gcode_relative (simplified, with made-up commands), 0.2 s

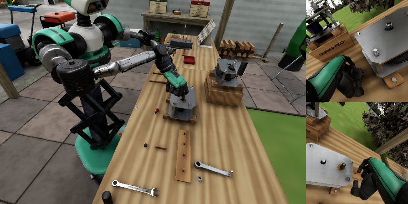R 575 -81 1018, 0 0 -100, 99 -13 0, 14, tips 17 27 106, 17 67 108, 7 44 75, -10 40 67, -22 39 60. L 552 167 869, 3 -20 -98, -99 -17 0, 22, tips 17 -21 106, 17 -71 107, 6 -45 63, -10 -43 56, -22 -41 51. Base. Camera 662 -687 1447, -24 74 -62, 93 35 5

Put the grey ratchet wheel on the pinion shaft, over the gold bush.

T1 G91 G1 X0.0 Y0.0 Z0.0 A0.0 B0.0 C0.0 S13.9
T2 G91 G1 X-1.2 Y2.3 Z8.1 A0.0 B0.0 C0.0 S6.9
T2 M100 (thumb) 0.0 -1.1 -0.1
